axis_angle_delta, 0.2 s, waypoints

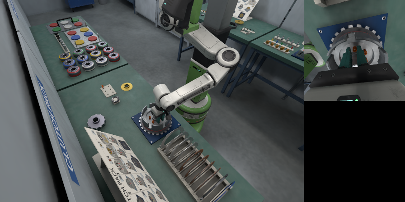R 584 257 934, 1 0 -100, 100 -1 1, 19. Base. Camera 942 669 1721, -39 -53 -75, -81 58 1

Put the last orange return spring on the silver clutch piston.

position: 0.1 -0.1 3.1; rotation: 0.58 0.47 0.67 0.7
base: 0.0 0.0 0.0
